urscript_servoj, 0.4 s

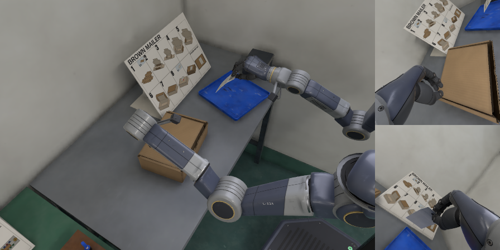R joints 31 24 -47 104 -7 -36 19, 625 -123 195, 77 6 -64, 63 17 76, 0, tips 16 39 124, 24 49 124, 7 49 125, -10 43 56, -22 42 51. L joints 25 67 -19 49 41 -85 -38, 672 302 147, -2 2 -100, -85 52 3, 4, tips 15 -37 124, 24 -56 125, 6 -56 125, -10 -40 66, -22 -39 59. Torso joints 558. Base. Camera 137 635 922, 47 -46 -75, -74 -67 -6
servoj([0.5354, 0.4253, -0.8253, 1.8164, -0.1284, -0.6238, 0.3291]) # right
rq_move(255) # right
set_thumb([0.016, 0.039, 0.124]) # right
set_index([0.024, 0.049, 0.124]) # right
set_middle([0.007, 0.049, 0.125]) # right
set_ring([-0.010, 0.043, 0.056]) # right
set_little([-0.022, 0.042, 0.051]) # right
servoj([0.4421, 1.1631, -0.3297, 0.8572, 0.7223, -1.4914, -0.6565]) # left
rq_move(244) # left
set_thumb([0.015, -0.037, 0.124]) # left
set_index([0.024, -0.056, 0.125]) # left
set_middle([0.006, -0.056, 0.125]) # left
set_ring([-0.010, -0.040, 0.066]) # left
set_little([-0.022, -0.039, 0.059]) # left
set_torso([0.558])
set_base([0.000, 0.000, 0.0000])

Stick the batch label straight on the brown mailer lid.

servoj([0.1504, 0.5113, -0.7296, 1.6722, -0.4785, -0.7154, 0.6468]) # right
set_thumb([0.016, 0.056, 0.117]) # right
set_index([0.021, 0.042, 0.121]) # right
set_middle([0.005, 0.041, 0.120]) # right
set_ring([-0.011, 0.043, 0.056]) # right
set_little([-0.021, 0.041, 0.051]) # right
rq_move(245) # left
set_thumb([0.015, -0.038, 0.124]) # left
set_index([0.023, -0.056, 0.126]) # left
set_ring([-0.011, -0.040, 0.066]) # left
set_little([-0.021, -0.039, 0.059]) # left
